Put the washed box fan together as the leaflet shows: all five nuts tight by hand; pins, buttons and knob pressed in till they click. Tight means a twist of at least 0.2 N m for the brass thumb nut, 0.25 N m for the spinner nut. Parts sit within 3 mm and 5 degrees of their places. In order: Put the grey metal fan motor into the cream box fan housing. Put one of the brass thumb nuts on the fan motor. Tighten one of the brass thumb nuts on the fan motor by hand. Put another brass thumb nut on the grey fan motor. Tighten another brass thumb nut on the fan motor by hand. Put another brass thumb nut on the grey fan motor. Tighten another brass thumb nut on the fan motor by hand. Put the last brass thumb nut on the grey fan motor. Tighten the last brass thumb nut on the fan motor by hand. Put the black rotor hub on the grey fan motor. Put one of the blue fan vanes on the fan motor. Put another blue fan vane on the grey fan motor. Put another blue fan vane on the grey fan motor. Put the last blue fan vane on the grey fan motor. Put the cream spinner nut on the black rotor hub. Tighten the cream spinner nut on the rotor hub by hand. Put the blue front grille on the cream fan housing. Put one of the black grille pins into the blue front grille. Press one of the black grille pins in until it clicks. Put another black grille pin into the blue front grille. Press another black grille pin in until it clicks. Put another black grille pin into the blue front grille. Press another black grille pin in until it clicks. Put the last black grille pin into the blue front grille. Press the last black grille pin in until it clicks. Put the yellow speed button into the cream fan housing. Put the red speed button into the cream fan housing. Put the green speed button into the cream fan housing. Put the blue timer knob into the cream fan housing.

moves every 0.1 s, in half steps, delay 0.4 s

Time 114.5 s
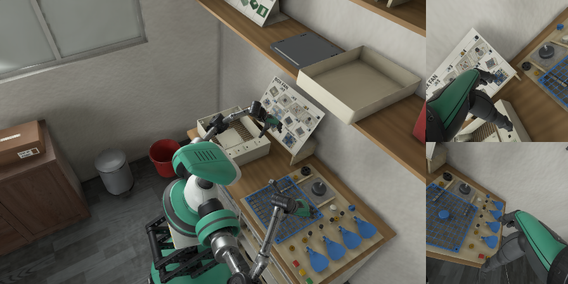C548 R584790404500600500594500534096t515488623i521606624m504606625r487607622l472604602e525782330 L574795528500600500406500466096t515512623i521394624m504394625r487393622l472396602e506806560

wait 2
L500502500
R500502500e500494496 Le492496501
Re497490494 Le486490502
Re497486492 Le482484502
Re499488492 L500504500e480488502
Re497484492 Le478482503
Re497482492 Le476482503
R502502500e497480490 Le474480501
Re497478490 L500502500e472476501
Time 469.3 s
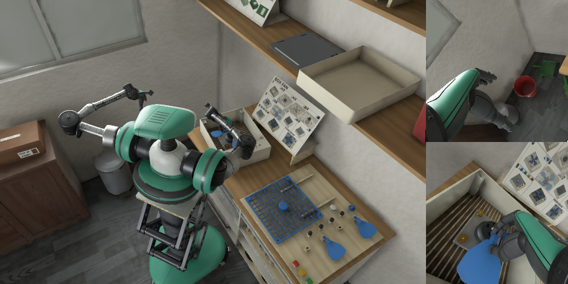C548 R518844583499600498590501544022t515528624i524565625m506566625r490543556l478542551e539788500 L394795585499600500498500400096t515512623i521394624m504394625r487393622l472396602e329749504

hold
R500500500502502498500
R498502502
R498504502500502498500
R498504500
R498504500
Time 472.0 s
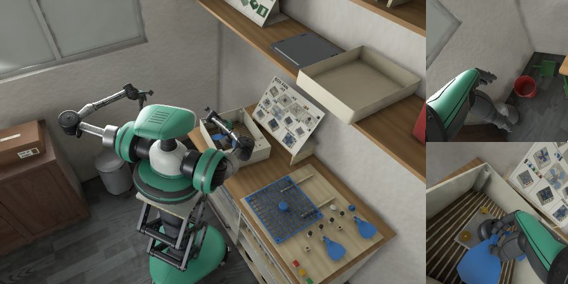C548 R517851583501600498590500544024t515527624i524565625m506566625r490543556l478542551e537791500 L394795585499600500498500400096t515512623i521394624m504394625r487393622l472396602e329749504

Rt500496500i500504501m500505500r500499501l500499501
Rt500496500i500504501r500500503l500500503
Ri500504500m500503500r500499504l500499504
Rm500503500r500497505l501497504
Rr500498505l501498504
Rm500503500r500499505l501499504
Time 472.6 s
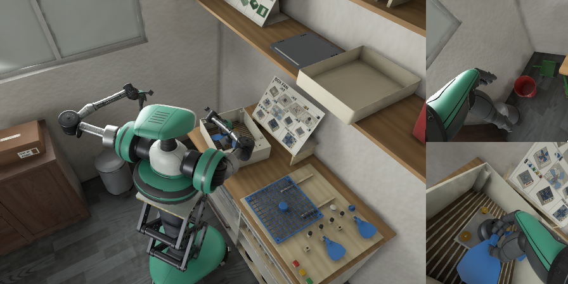C548 R517851583501600498590500544033t515522624i524570625m506570625r490543557l478541552e537791500 L394795585499600500498500400096t515512623i521394624m504394625r487393622l472396602e329749504

Rr500500502l500500502
Rm500503501r500500502l500500502
Ri500500501
hold
hold
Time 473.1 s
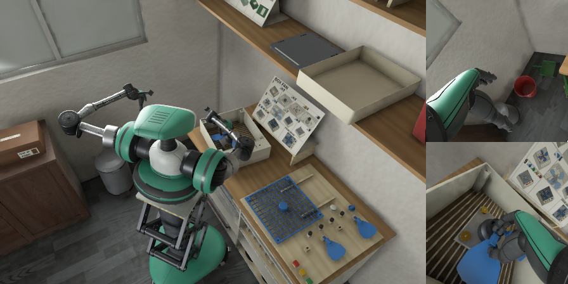C548 R517851583501600498590500544036t515521624i524572625m506572625r490540565l479539558e537791500 L394795585499600500498500400096t515512623i521394624m504394625r487393622l472396602e329749504

R502478498
R505454493
R517438476m500499500e538472483
R532436452m500498499e558472465
R553456425500498500500e573482439
R567480405i500499500e580492416
R572496395t500501500m500499500e577494402
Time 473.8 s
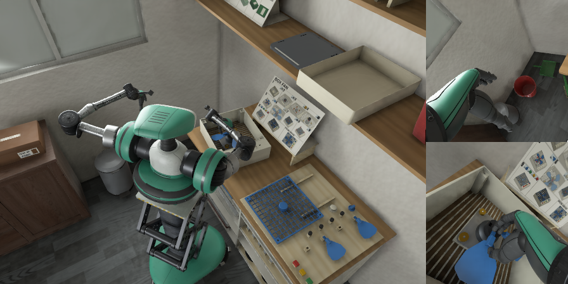C548 R519843581501600498590500544037t515521624i524573626m506574626r490540566l478539560e541787498 L394795585499600499498499400096t515512623i521394624m504394625r487393622l472396602e329749504

R572502395e570492395
R572502395t501504499i499497499m500499500l501500499e559486390
R572502395t500501500i500499499m500499500l501500500
R572500395500498500500t500503500i500498500
R572502393t500500501i500501501m500499501
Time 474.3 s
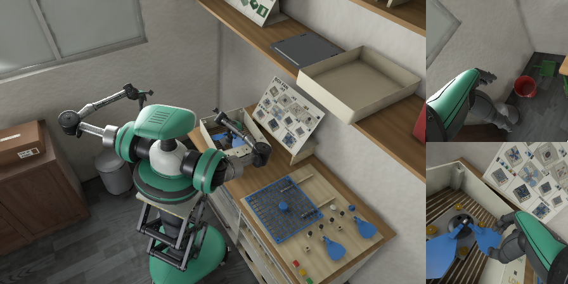C548 R534837560501600499589500545035t515521624i524572626m506572625r490540566l478539560e561784476 L394795585499600500498500400096t515512623i521394624m504394625r487393622l472396602e329749504

R572500395t500503500i500499500m500498500
R572500395t500499500i500500499m500499500
R572500395t500499500i500500499
R572500397500498500500t500499500i500500501
R570500397i500500501m500499500
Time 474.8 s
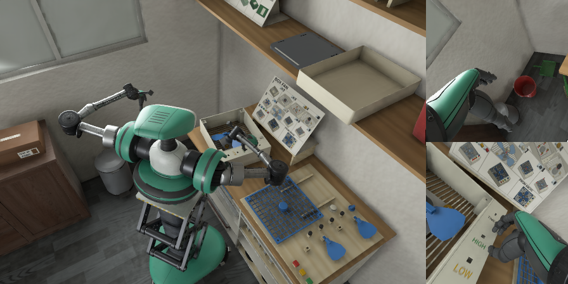C548 R555837529501600499589500545031t515524624i524570626m506571625r490540566l479539560e571778442 L394795585499600500498500400096t515512623i521394624m504394625r487393622l472396602e329749504

R570500397t500501500i500499500
R572500397e443450398
R572500397t500499500i500499500e439452413
R572500397500498500500t500501500e437452427
R572500395t500499500i500501500e436454437
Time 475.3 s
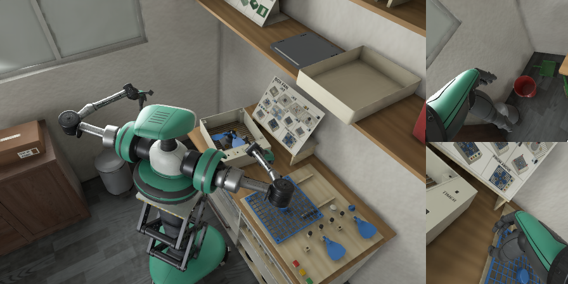C548 R575837502500600499589500546030t515524624i524569626m506569625r490540566l479539560e564763409 L394795585499600500498500400096t515512623i521394624m504394625r487393622l472396602e329749504

R570500397t500505499i500498499m500498499l500500499
R572500397500500500500t500501500i500499500m500499500l499500500
R572500397t500504500i500498500m500499500l500500499
R572502397t500500501i500500501l500500501
R570502397500498502500t500503500i500499500m500498500l501500500
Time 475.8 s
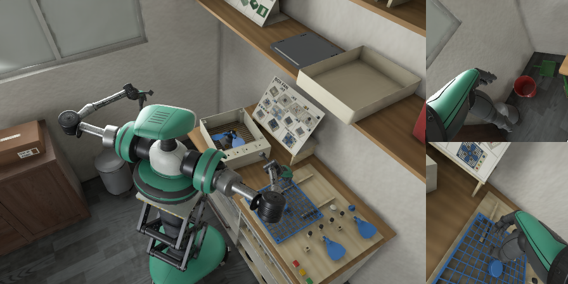C548 R594837474500600499588500547028t515525624i524568625m506569625r490540566l479539559e548751390 L394795585499600500498500400096t515512623i521394624m504394625r487393622l472396602e329749504

R568502397t500499500m500501500e495462513
R570500399m500500501e499484506
R571498401t500499500m500499500e494522487
R572496399e490560469
R572498399502498500500m500499500
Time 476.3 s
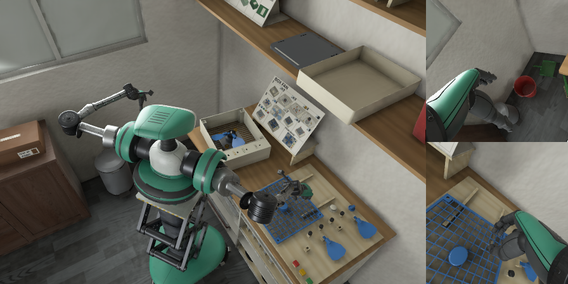C548 R612837448499600500588501548024t515528624i524567625m506567625r490540566l479539559e541740389 L394795585499600500498500400096t515512623i521394624m504394625r487393622l472396602e329749504

R570504399
R567512403500498498500
R553536423
R536560447
R519562474
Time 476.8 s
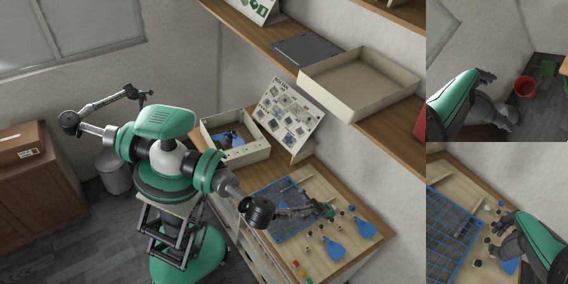C548 R633838418499600501588500548024t515527624i524567625m506566625r490540566l479539559e540755383 L394794585499600500498500400096t515512623i521394624m504394625r487393622l472396602e329749504

R507550491
R500528498
hold
R500500500
hold
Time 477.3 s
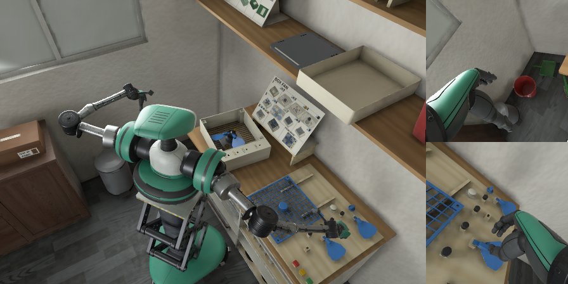C548 R641851406499600500587500549024t515527624i524567625m506566625r490540566l479539559e546769387 L394795585499600500498500400096t515512623i521394624m504394625r487393622l472396602e329749504

R500502500
R494516501
R488532499
R490540499
R496538500
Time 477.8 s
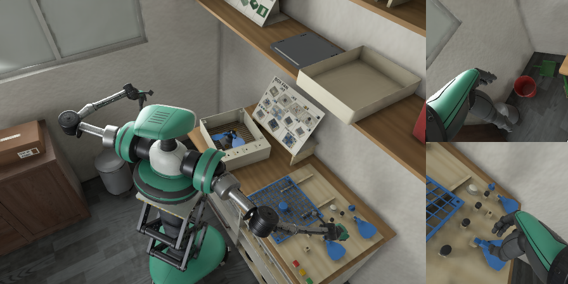C548 R641852406500600500587500548024t515527624i524567625m506566625r490540566l479539559e546769387 L394795585499600500498500400096t515512623i521394624m504394625r487393622l472396602e329749504

R500524502
hold
R500504500
hold
hold
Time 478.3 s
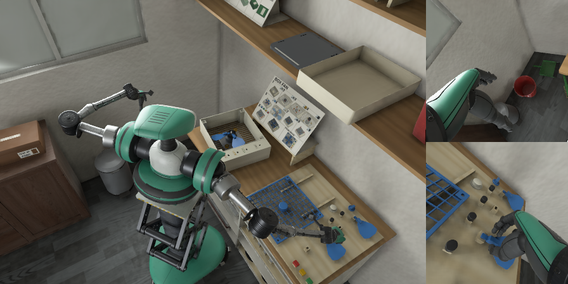C548 R640860406500600500587500548023t515527624i524567625m506565624r490540566l479539559e546773387 L394795585499600500498500400096t515512623i521394624m504394625r487393622l472396602e329749504

R500502500t500502500i500498500m500501501
R500500500t500505500i500496500m500497501
Ri500495500
Rt500504500i500495500m500497501
Rt500504500i500495500m500496500
Rt500504500i500495500m500496500
Rt500499500i500497500m500501500
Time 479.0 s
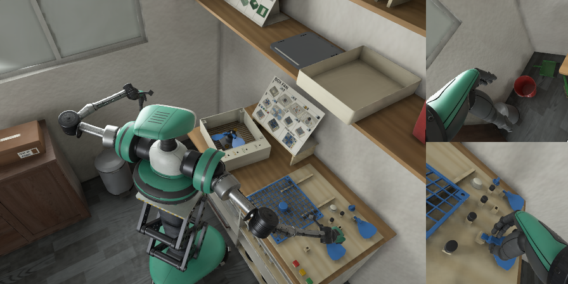C548 R640861406500600500587500549016t515531624i524563625m506561625r490540566l479539559e546773388 L394795585499600500498500400096t515512623i521394624m504394625r487393622l472396602e329749504

Rt500506498i499497499m500498499
R500498500t501513496i499495498m500495498r500500497l500500498
R500478500t502518494i498493497m500493497
R498454500r500500497l501500497
R496432502500498500500i499491497m499492497r500500497
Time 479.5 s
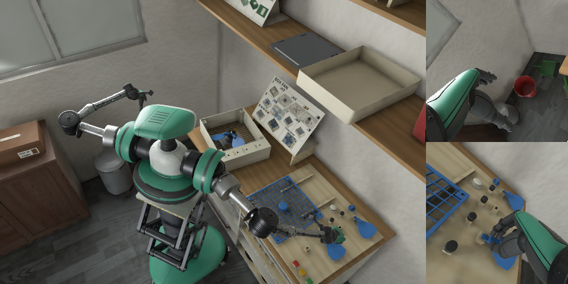C548 R640860406500600500587500549011t515533624i524559626m506559625r490540566l479539559e546773388 L394795585499600500498500400096t515512623i521394624m504394625r487393622l472396602e329749504

R495416507i499491497l501501498
R490408517500496500500r500500497l500500498
R482412532500492500500
R469426556500486500500r500501497l500500498
R457442578500482500500
